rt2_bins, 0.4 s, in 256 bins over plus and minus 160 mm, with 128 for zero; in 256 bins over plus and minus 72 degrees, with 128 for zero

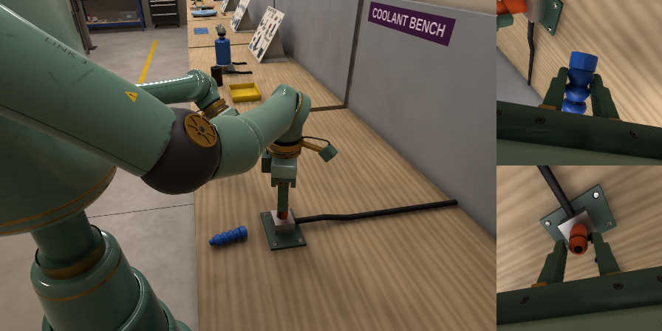R 453 -28 951, 0 0 -100, -34 -94 0, 35. L 414 165 960, 46 -46 -76, -16 80 -58, 31. Base. Camera 272 -537 1388, 17 82 -54, 97 -22 -3

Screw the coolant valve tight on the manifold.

0 128 128 128 128 128 207 173 128 128 128 128 128 128 255 128 128 128
